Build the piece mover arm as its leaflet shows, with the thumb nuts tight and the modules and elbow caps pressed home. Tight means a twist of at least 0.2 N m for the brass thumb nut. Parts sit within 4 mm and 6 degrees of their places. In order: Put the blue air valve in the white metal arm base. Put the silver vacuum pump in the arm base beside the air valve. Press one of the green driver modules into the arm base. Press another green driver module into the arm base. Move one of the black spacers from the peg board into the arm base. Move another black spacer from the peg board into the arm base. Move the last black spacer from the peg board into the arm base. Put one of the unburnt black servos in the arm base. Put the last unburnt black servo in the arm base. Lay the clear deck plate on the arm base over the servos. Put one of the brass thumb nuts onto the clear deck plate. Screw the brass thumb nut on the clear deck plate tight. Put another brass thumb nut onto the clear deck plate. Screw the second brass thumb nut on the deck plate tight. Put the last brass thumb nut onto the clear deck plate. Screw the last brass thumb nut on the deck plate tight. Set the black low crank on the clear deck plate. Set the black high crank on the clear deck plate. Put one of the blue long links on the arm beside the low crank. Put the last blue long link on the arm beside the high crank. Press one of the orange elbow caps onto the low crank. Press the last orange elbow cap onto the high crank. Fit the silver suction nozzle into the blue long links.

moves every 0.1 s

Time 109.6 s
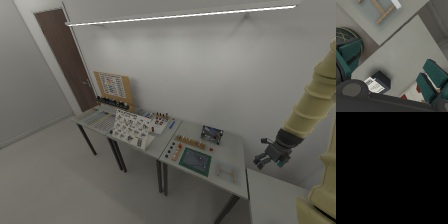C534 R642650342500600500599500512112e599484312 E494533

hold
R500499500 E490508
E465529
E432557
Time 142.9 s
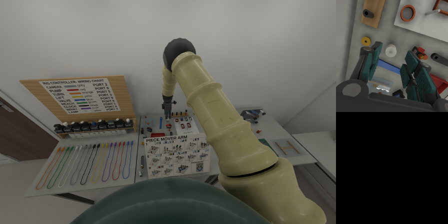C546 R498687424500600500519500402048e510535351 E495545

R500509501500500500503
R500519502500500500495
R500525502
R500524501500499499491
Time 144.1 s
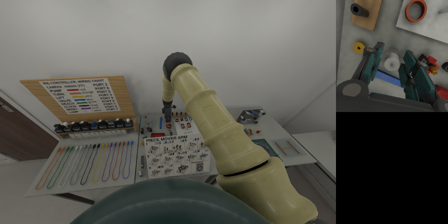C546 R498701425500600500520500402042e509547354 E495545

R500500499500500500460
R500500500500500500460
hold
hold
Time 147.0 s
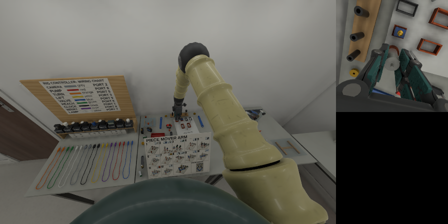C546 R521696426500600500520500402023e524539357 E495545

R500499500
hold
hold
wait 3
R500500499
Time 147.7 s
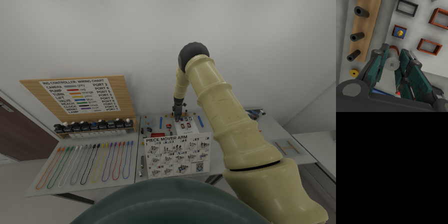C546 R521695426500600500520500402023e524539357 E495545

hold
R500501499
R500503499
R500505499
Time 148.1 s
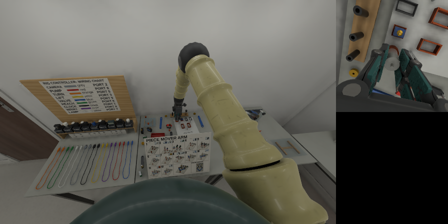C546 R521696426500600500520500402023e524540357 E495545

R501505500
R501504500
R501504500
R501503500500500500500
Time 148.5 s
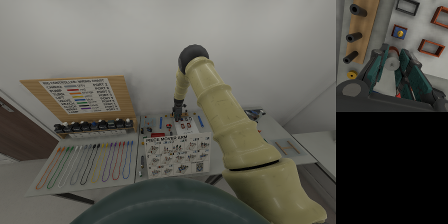C546 R521698426500600500520500402023e524541358 E495545

R501503499
R501502499
R501502499
R501503499499500500500
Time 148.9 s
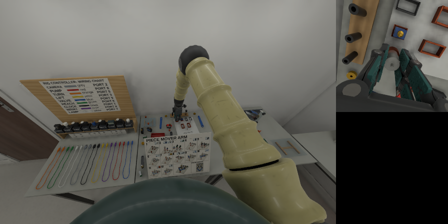C546 R521699426500600500520500402023e525542358 E495545

hold
R500500500500500500500
hold
hold
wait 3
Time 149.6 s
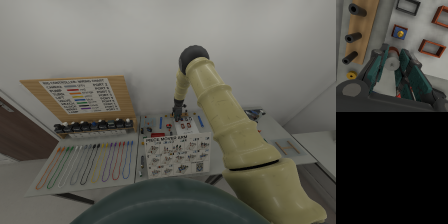C546 R521699426499600500520500402023e525542358 E495545

R501500499500500500516
hold
R500499499
hold
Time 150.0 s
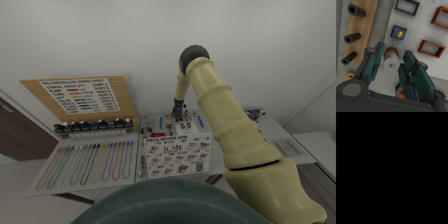C546 R521699426499600500520500402039e525542358 E495545

hold
hold
R500498500
R500492501
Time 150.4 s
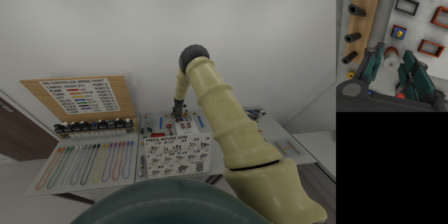C546 R521698426499600500520500402039e525541358 E495545

R500484501
R500475500
R500471499
R501480500
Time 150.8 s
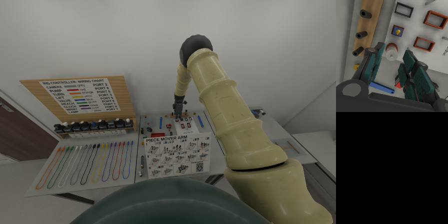C546 R521688426499600500520500402039e525533356 E495545

hold
hold
hold
R493492496
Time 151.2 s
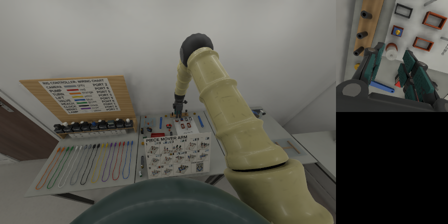C546 R521687426499600500520500402039e525532355 E495545

R484485491500501500500
R473484484
R463488477499501499500
R458493474499502499500
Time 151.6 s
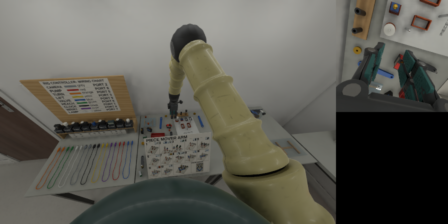C546 R508681418500600500518500402039e516526350 E495545

R458496474500502500503e474489486
R459499473e483490489
R460499473500501500500e490492492
R460500473499502500496e494493494
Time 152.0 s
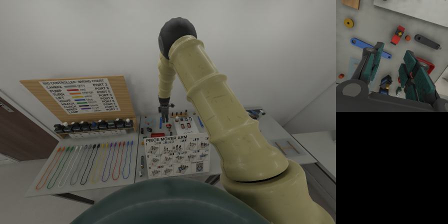C546 R490681406500600500516500401042e507521344 E495545

R459500473499502500495e495495495
R458499474e494495495
R459499473500501500500e493496495
R459500473e493498495
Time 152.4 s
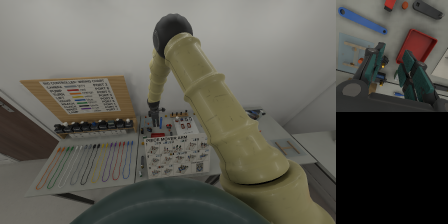C546 R472681393501600500513500401037e504519342 E495545

R459502473500501501500e492502496
R460506475499502501503e492506499
R462511476e492511502
R469517479500501500500e493516505
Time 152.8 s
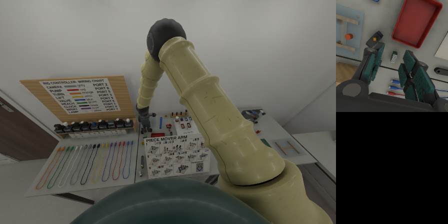C546 R455684382501600499512499401040e499522341 E495545

R477519484500501500496e495518506
R485517490
R491512494
R495506496
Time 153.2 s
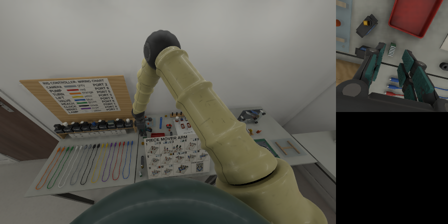C546 R449691378501600499511499401036e496528341 E495545

hold
hold
hold
hold
hold
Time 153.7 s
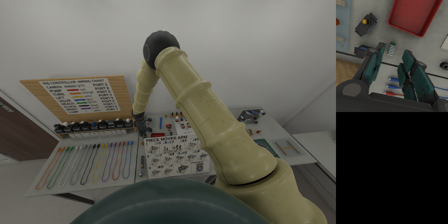C546 R449691378500600499511499401036e495528341 E495545

R500505501500501500503
R500512501500501500495e499510504
R500520500
R500524500501500500492
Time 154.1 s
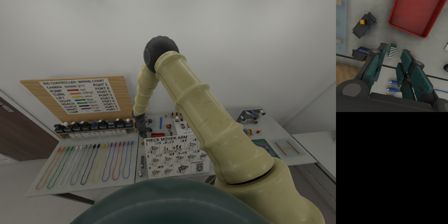C546 R449696378501600499510499400032e495533343 E495545

R500523500
R501519500
R501513500
R500509499
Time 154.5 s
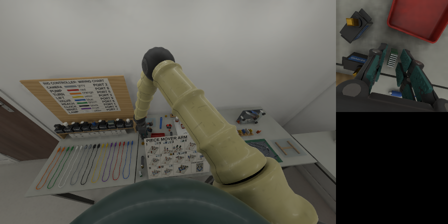C546 R449705378501600500510500400029e492540344 E495545

R500504500
R500501500
hold
hold
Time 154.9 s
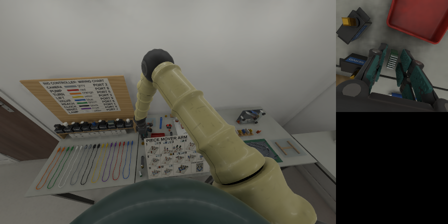C546 R449706378501600500510500400029e491541344 E495545

R500500500500500501471
hold
hold
hold
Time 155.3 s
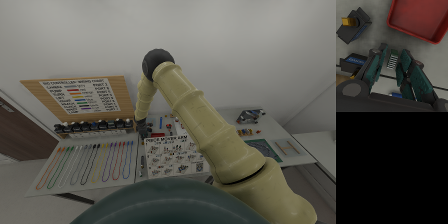C546 R449706378500600500510500400029e492541344 E495545

hold
hold
hold
hold
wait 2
